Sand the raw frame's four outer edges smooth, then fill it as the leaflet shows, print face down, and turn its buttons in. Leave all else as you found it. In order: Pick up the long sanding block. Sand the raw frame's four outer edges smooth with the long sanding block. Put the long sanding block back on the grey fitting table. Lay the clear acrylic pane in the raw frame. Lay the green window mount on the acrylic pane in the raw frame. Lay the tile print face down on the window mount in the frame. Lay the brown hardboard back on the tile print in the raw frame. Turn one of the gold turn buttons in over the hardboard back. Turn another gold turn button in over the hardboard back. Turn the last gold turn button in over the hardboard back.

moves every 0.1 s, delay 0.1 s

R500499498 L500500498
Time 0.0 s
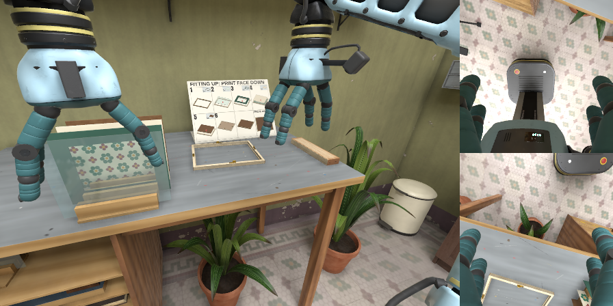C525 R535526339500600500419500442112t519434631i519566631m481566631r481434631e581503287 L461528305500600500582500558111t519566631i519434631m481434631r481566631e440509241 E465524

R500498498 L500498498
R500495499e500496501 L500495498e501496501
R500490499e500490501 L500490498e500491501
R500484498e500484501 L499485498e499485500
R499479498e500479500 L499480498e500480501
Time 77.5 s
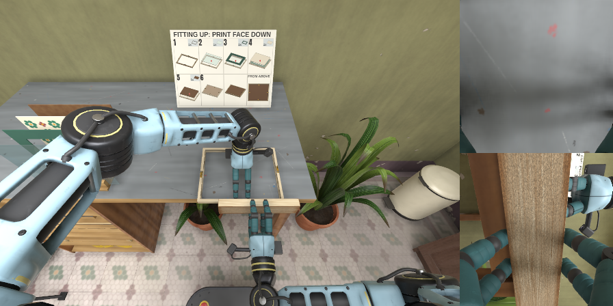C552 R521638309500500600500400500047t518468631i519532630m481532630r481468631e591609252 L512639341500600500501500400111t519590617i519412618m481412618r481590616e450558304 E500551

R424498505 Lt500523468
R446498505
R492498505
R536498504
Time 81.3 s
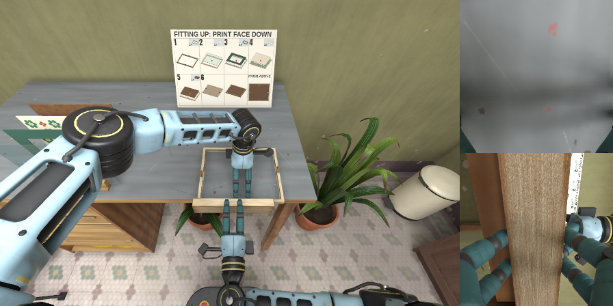C552 R506638309500500600500400500047t518468631i519532630m481532630r481468631e578615246 L512639341500600500500500400111t519590616i519412618m481412618r481590616e451558303 E500551

R565500505
R571499505
R555498505
R531498505
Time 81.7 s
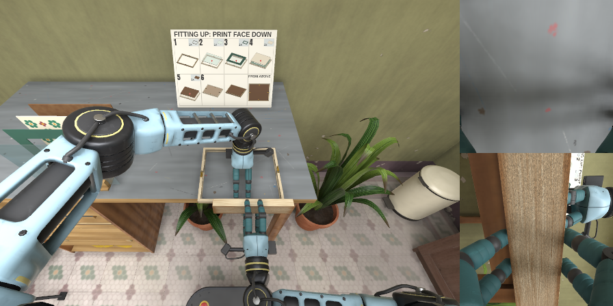C552 R523638309500501600500400501047t518468631i519532630m481532630r481468631e593609245 L512639341500600500501500400111t519590616i519412618m481412618r481590616e451558303 E500551

hold
hold
hold
hold
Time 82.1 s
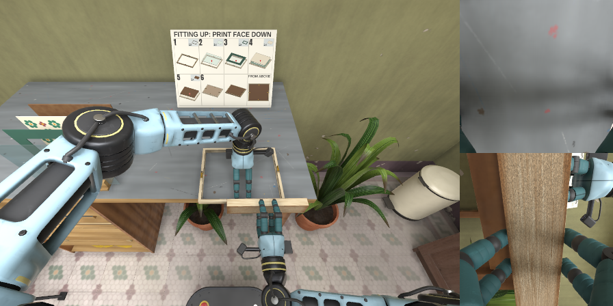C552 R530638309500501600500400501047t518468631i519532630m481532630r481468631e599606244 L513639341500600500502500400111t519590616i519412618m481412618r481590616e451558303 E500551

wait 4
R501499492
R501499479 L499506496
R500499464e502501489 L499502496
R499499455 L499497496
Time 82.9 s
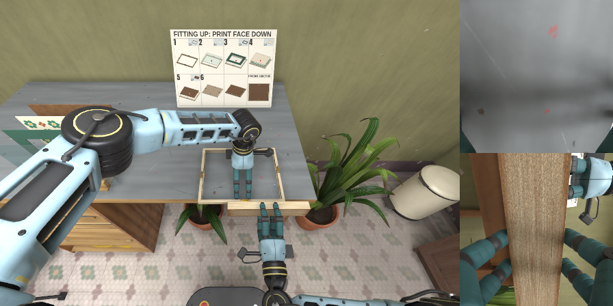C552 R531638305500500600500400500047t518468631i519532630m481532630r481468631e599606242 L512639340500600500501500400111t519590616i519413618m481412618r481590616e450558303 E500551

R499499455501500500500 L499493497
R499499460 L499489499500501500500
R499499474 L499490499
hold
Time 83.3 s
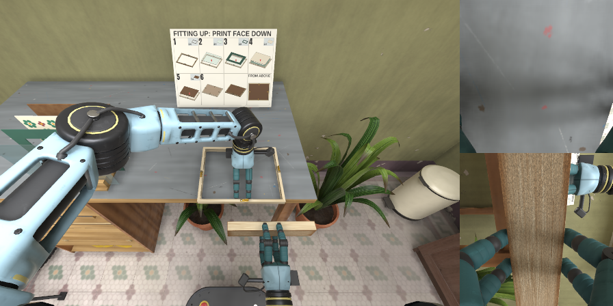C552 R531637290500500600500400500047t518468631i519532630m481532630r481468631e600606237 L512637339500600500500500400111t519590616i519413618m481413618r481590616e449556303 E500551

R499499496
hold
hold
L499499499
hold
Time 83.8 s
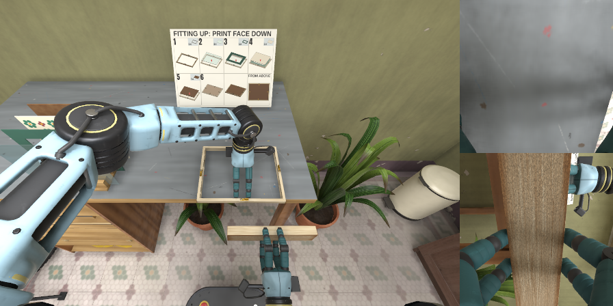C552 R531637289500500600500400500047t518468631i519532630m481532630r481468631e600606235 L512636339500600500500500400111t519590616i519413618m481413618r481590616e449556303 E500551

R499500499
hold
hold
hold
hold
hold
hold
hold
hold
hold
hold
hold
hold
hold
hold
hold
Lr500527456
hold
hold
hold
hold
hold
hold
hold
hold
hold
hold
hold
hold
hold
hold
Ri500467489r500535486
hold
hold
hold
hold
hold
hold
hold
hold
hold
Lr500527457
hold
hold
hold
hold
hold
hold
hold
hold
hold
hold
hold
hold
hold
hold
hold
Lt501524467
hold
hold
hold
hold
hold
hold
hold
hold
hold
hold
hold
hold
hold
hold
hold
hold
hold
hold
hold
hold
hold
hold
hold
hold
hold
hold
Lt500524467
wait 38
Rt501523494i499467490m499466489r499535486 Lr500527458
hold
hold
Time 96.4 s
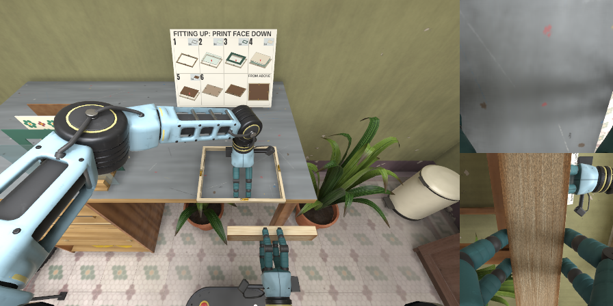C552 R531637289500500600500400500047t518468631i519532631m481532631r481468631e600606235 L512636339500600500500500400111t519590616i519413618m481413618r481590616e449556303 E500551

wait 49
Rt499522494i501466489m501466488r501535486
hold
hold
hold
hold
hold
hold
hold
hold
hold
hold
hold
hold
hold
hold
hold
hold
hold
hold
hold
hold
hold
hold
hold
L499499499500478500500
L499499499500456500500
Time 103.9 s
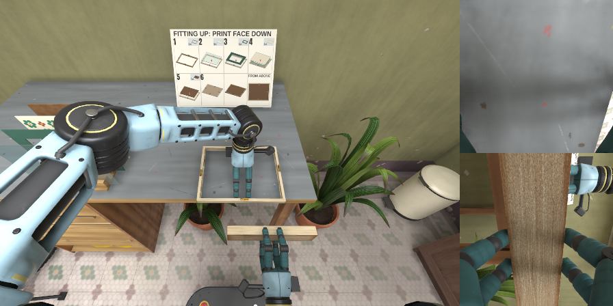C552 R531637289500500600500400500047t518468631i519532631m481532631r481469631e600606235 L512636339500600500500500400111t519590616i519413618m481413618r481590616e449556303 E500551

L499499499500441500500
L499499499501437500500
L499499499501436500500
R499499501 L499499499500436500500e502495500
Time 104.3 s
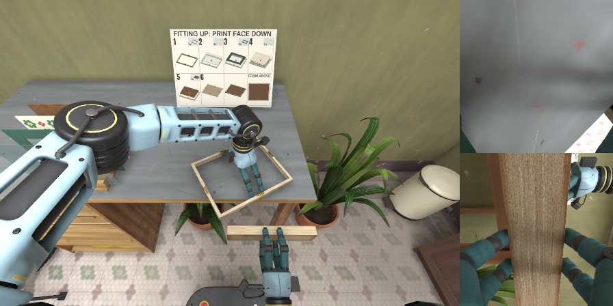C552 R531637289500500600500400500047t518468631i519532631m481532631r481469631e600606235 L512636340500600500557500418111t519591616i519413618m481412618r481591616e449556303 E500551

R500500509 L499500499500436500500
R500500519 L499501499500439500500
R501500526 L500505498500458501500r500526459
R500499527 L499510497500479501500
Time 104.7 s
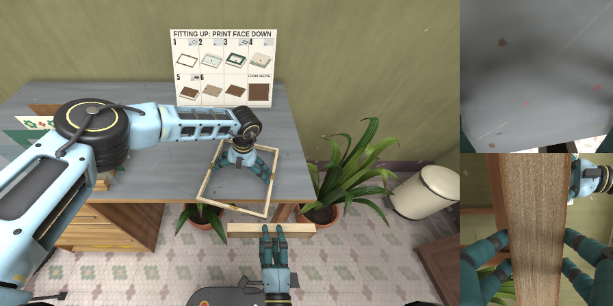C552 R531638292500500600500400500047t518468631i519532631m481532631r481469631e600606237 L512636340500600500598500482111t519591616i519413618m481412618r481591615e450555303 E500551

R500499523 L499512497
R500499516 L499511498
R500499509
hold
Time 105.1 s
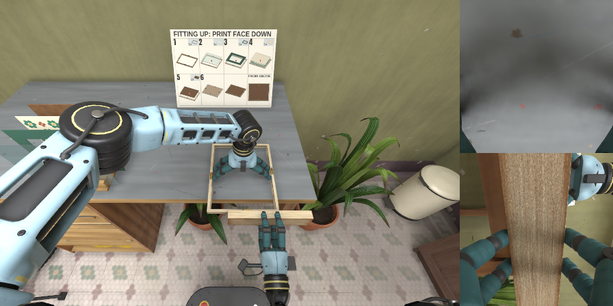C552 R531638300500500600500400500047t518468631i519532631m481532631r481469631e600606240 L512639339500600501600500500111t519591616i519413618m481413618r481591615e451556303 E500551

hold
R496500503
R476500503
R452500504
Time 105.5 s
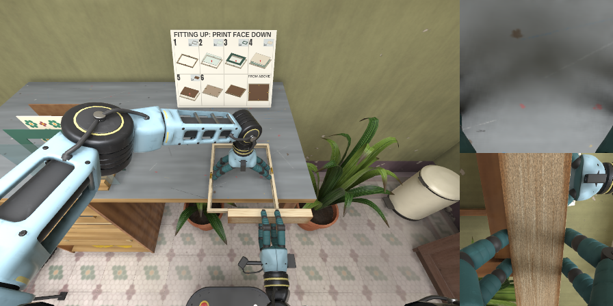C552 R531638301500500600500400500047t518469631i519532631m481532631r481469630e600606241 L512639340500600501600500500111t519591616i519413618m481413618r481591615e451557304 E500551

R434499504
R428499504
R426498504
R434498504
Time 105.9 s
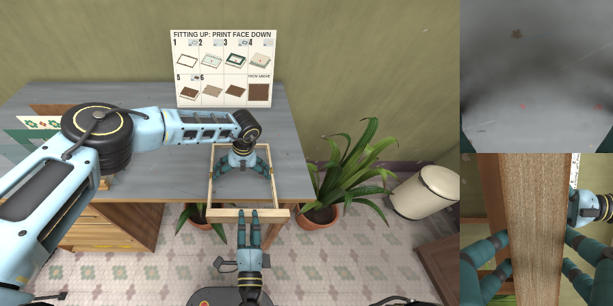C552 R513638301501499600500400499047t518469631i519532631m481532631r481469630e584614241 L512639340500600500600500500111t519591616i519413619m481413618r481591615e451556304 E500551

R475498503
R521499503
R556499502 L500507497500499501500
R570499503
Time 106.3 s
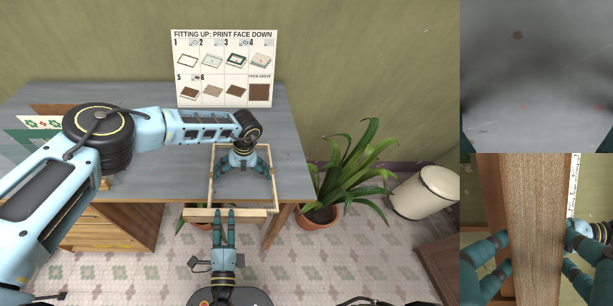C552 R502638301501500600500400500047t518469631i519532631m481532631r481469630e574616240 L513639340500600500600500500111t519591616i519413619m481413619r481591615e452556304 E500551

R574499503
R566499503
R525499504501501499500
R479499504
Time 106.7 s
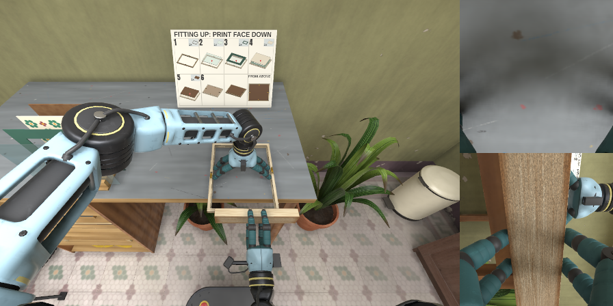C552 R525638301500500600500400500047t518469631i519532631m481532631r481469630e595609239 L512639340500600500600500500111t519591616i519413619m481413619r481591615e452557304 E500551

R444499504
R430499504
R426498504
R434498504
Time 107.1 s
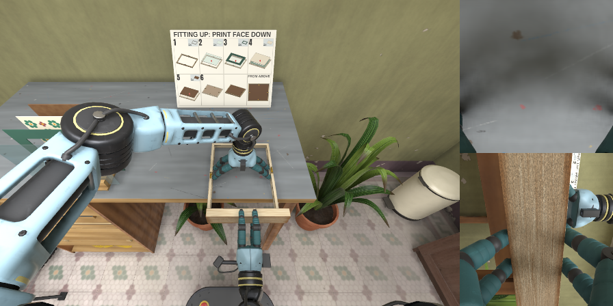C552 R513638302501499600499400499047t518469631i519532631m481532631r481469630e584614239 L512639340500600500600500500111t519591616i519413619m481413619r481591616e451556304 E500551

R474498503 L499507497
R520499503
R555499503
R570499503
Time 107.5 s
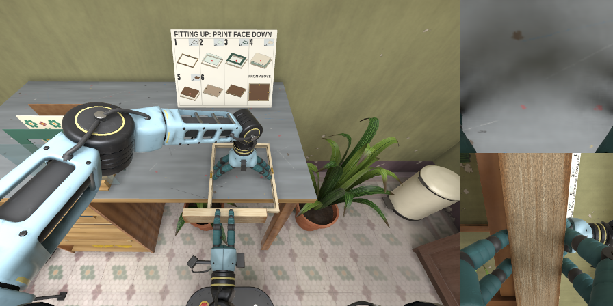C552 R502638301501499600499400499047t518469631i519532631m481532631r481469630e574617238 L513639340499600500600501500111t519591616i519413619m481413619r481591615e452556304 E500551

R574499503
R566499503
R525499503
R479499504
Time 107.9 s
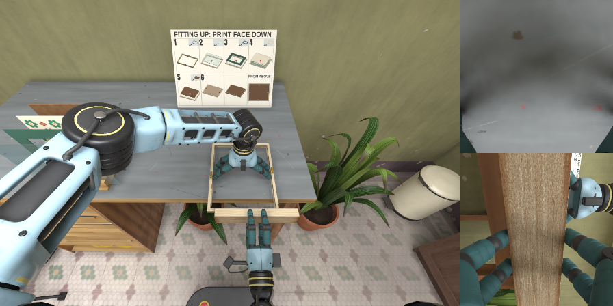C552 R525638301500500600499400500047t518469631i519532631m481532631r481469630e595609237 L512639340499600500600501500111t519591616i519413619m481413619r481591615e452556304 E500551

R445499504
R430499504
R426498504
R433498504
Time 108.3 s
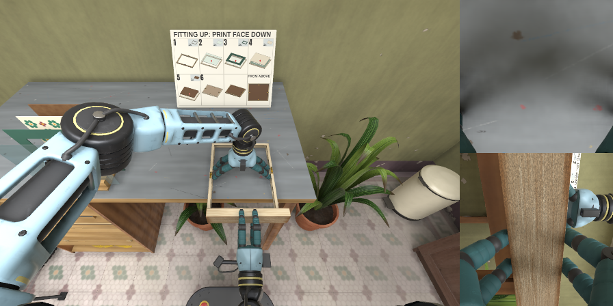C552 R513638302501499600499400499047t518469631i519532631m481532631r481469630e583614237 L512639340500600500600500500111t519591616i519413619m481413619r481591615e451556304 E500551

R474498504
R520499503
R555499503 Lt499523468
R571500503
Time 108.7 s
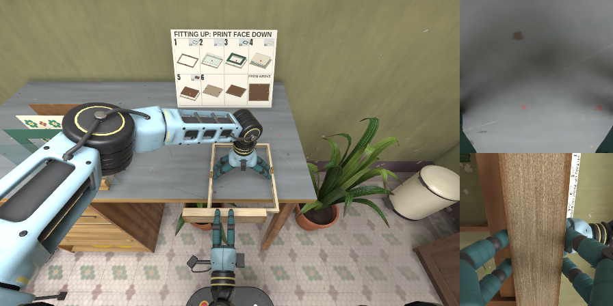C552 R501638302501499600499400499047t518469631i519532631m481532631r481469630e574617237 L513639340499600500600501500111t519591616i519414619m481413619r481591615e453556304 E500551

R574499503
R566499503 Lt499523468
R525499503
R479499504
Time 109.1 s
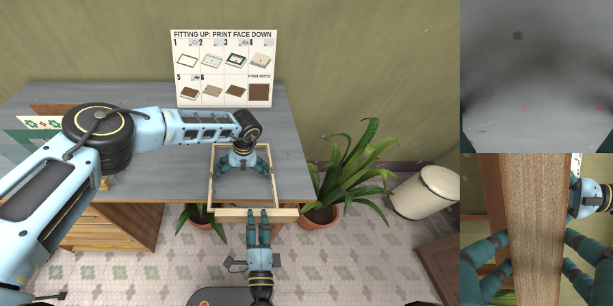C552 R524638302500500600499400500047t518469631i519532631m481532631r481469630e594610235 L512639340499600500600501500111t519591616i519413619m481413619r481591615e452557304 E500551

R445499504
R430498504
R426498504
R434498504
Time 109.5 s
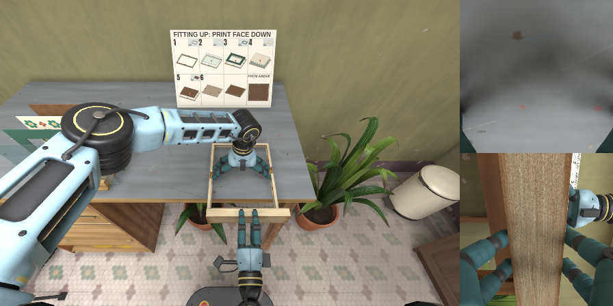C552 R513638302501499600499400499047t518469631i519532631m481532631r481469630e583614235 L512639341500600500600500501111t519591616i519413619m481413619r481591616e451557304 E500551

R474498503
R520499503
R555499503
R571499503
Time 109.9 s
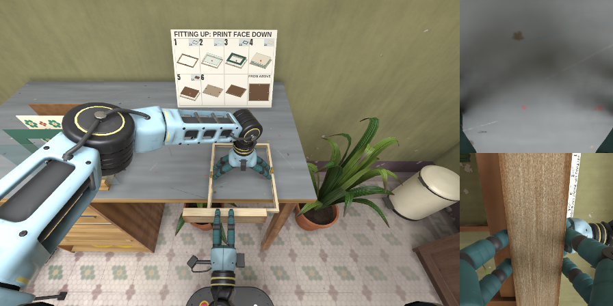C552 R502638302501499600499400499047t518469631i519532631m481532631r481469630e574617235 L513639340499600500600501500111t519591616i519413619m481413619r481591615e452556304 E500551

R574499503
R566499503
R525499503
R479499504
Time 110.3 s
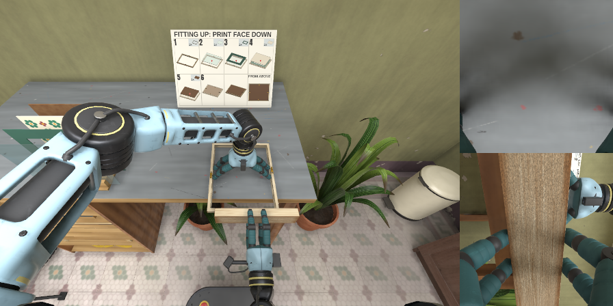C552 R525638302500500600499400500047t518469631i519532631m481532631r481469630e594610234 L512639340499600500600501500111t519591616i519413619m481413619r481591615e452557304 E500551

R445499504
R430499504t501522494i499466488r499534487
R426498504
R433498504
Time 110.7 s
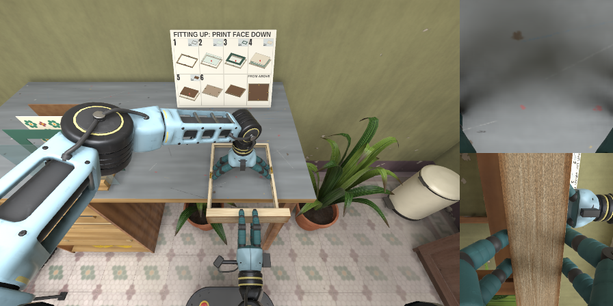C552 R513638302501499600499400499047t518469631i519532631m481532631r481469630e583614234 L512639341499600500600501501111t519591616i519413619m481413619r481591615e451556304 E500551

R473498503
R520498503
R555499503
R571499503
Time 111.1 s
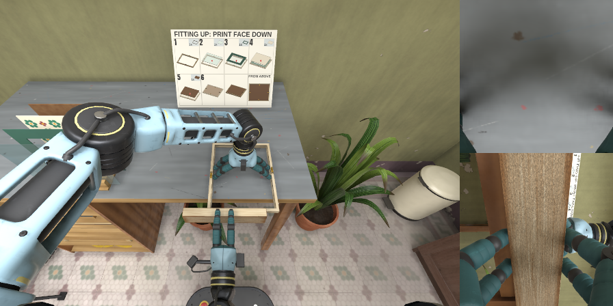C552 R501638302501499600499400499047t519469631i519532631m481532631r481469630e573617234 L513639340499600500600501500111t519591616i519414619m481413619r481591615e453556304 E500551

R574499503
R566499503
R525499503
R479499504
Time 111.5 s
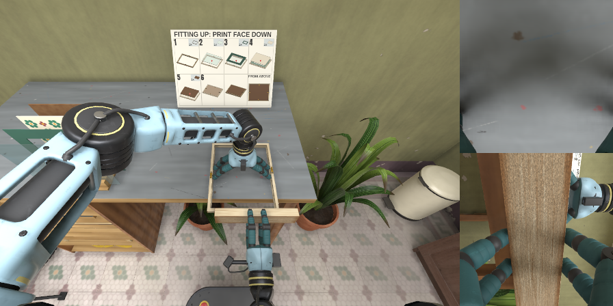C552 R525638302500500600499400500047t519469631i519532631m481532631r481469630e594610232 L512639340499600500600501501111t519591616i519413619m481413619r481591615e452556304 E500551

R445499504
R430499504
R426499504
R433498503 Lt498523468
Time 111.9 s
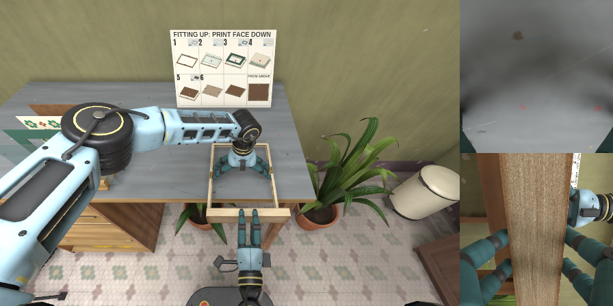C552 R513638302501499600499400499047t519469631i519532631m481532631r481469630e583614232 L512639341499600500600501501111t519591616i519413619m481413619r481591615e451556304 E500551

R473498503
R520498503
R555499503
R571499503
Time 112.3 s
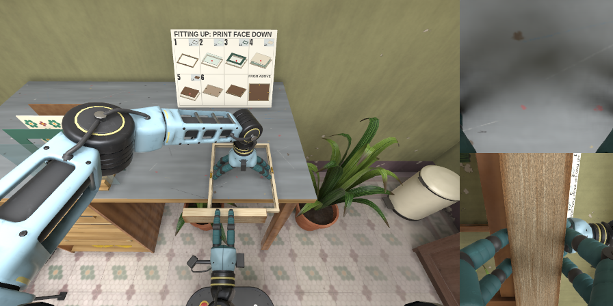C552 R501638302501499600499400499047t519469631i519532631m481532631r481469630e573617232 L513639340499600500600501500111t519591615i519413619m481413619r481591615e453556304 E500551

R574499503
R566499503
R525499503
R479499503
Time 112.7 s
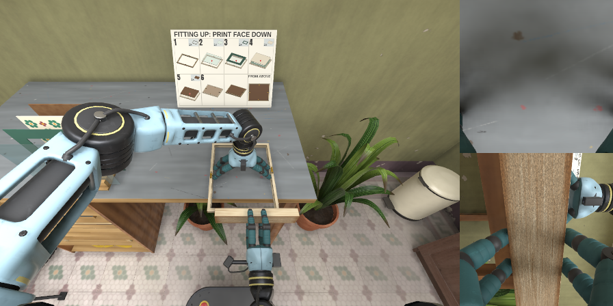C552 R525638302500500600499400500047t519469631i519532631m481532631r481469630e594610231 L512639340499600500600501501111t519591615i519413619m481413619r481591615e452556304 E500551

R445499504
R430499504
R426499504
R433498503
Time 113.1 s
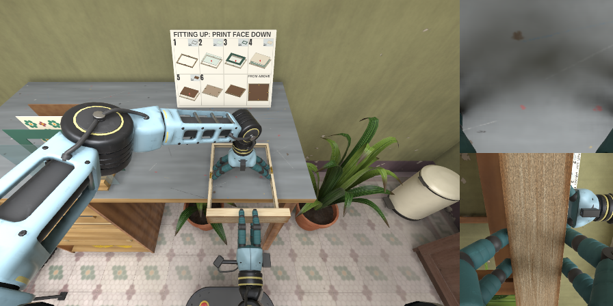C552 R513638302501499600499400499047t519469631i519532631m481532631r481469630e582614231 L512639341499600500600501501111t519591616i519413619m481413619r481591615e451556304 E500551

R474498503
R516498503
R531499503
R523499503
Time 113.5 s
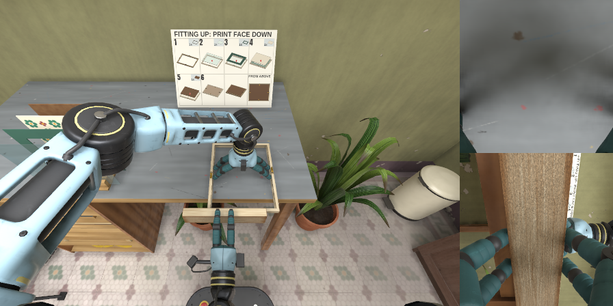C552 R501638302501499600499400499047t519469631i519532631m481532631r481469630e573617231 L513639340499600500600501500111t519591615i519414619m481413619r481591615e452556304 E500551

hold
hold
hold
hold
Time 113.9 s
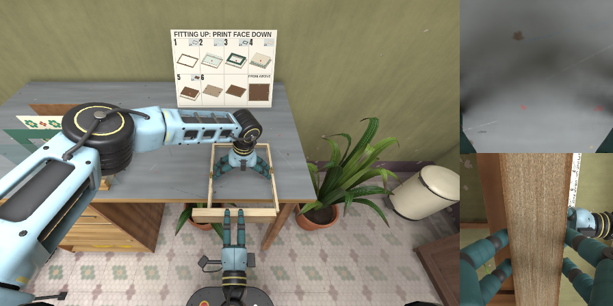C552 R506638302500500600499400500047t519469631i519532631m481532631r481469630e577616231 L512639340499600500600501500111t519591616i519414619m481413619r481591615e452556304 E500551

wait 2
R513499503
R536499503
R557500503
R569500503
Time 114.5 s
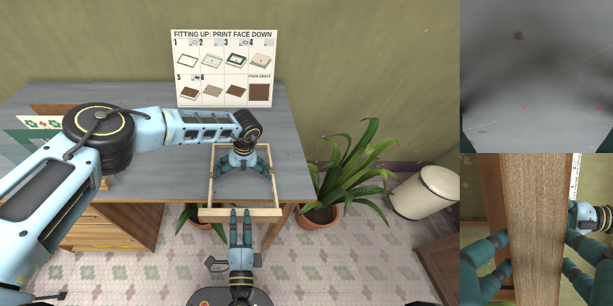C552 R513638302500500600499400500047t519469631i519532631m481532631r481469630e581615231 L513639340499600501600501500111t519591616i519414619m481413619r481591615e452556304 E500551

R551499503
R506499503
R463499503
R437499504
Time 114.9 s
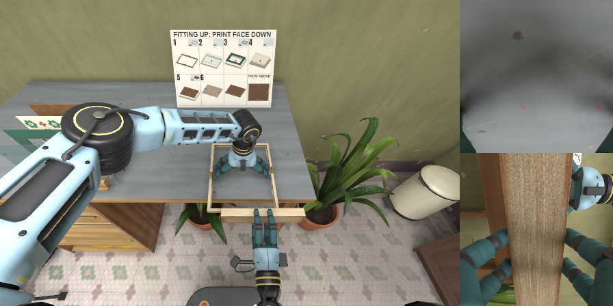C552 R524638302500500600500400500047t519469631i519532631m481532631r481469630e594609230 L512639341499600501600501501111t519591616i519413619m481413619r481591616e451556304 E500551

R428499504
R425498504
R437498503
R461498502
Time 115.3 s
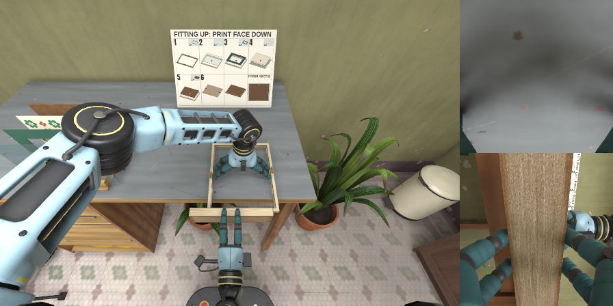C552 R501638302501499600499400499047t519469631i519532631m481532631r481469630e574616231 L512639340499600501600501501111t518591616i519414619m481413619r481591615e452556304 E500551

hold
R495499501
hold
hold
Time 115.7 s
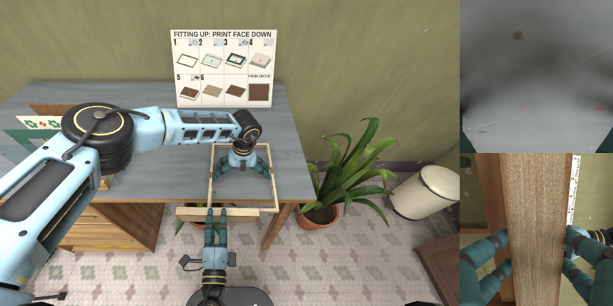C552 R494638302501499600499400499047t519469631i519532631m481532631r481469630e565617231 L512639340499600501600501501111t518591616i519414619m481413619r481591615e451556304 E500551

hold
hold
Lt499523468
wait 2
R499499489
R500499475500499501500 L499505496
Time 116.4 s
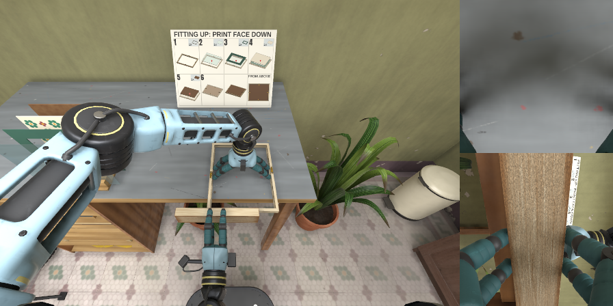C552 R494638302501500600499400500047t519469631i519532631m481532631r481469630e565617231 L512639340500600500600500500111t518591615i519413619m481413619r481591616e451557304 E500551

R500499462 L499502497
R500499459499499501500 L499497497
R500499471 L499492497500500500500
L499488498
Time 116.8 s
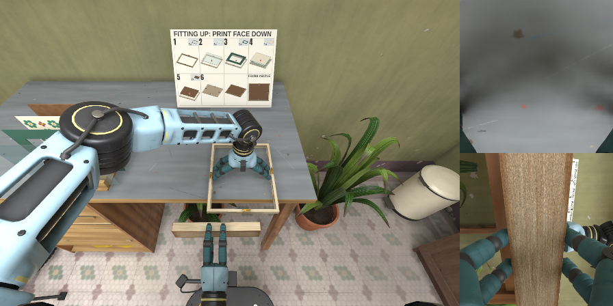C552 R494638290500501600501400501047t519469631i519532631m481532631r481469630e567617226 L512639339499600500600501501111t518591615i519414619m481413619r481591616e451556303 E500551

R500499495
L500495499
hold
hold
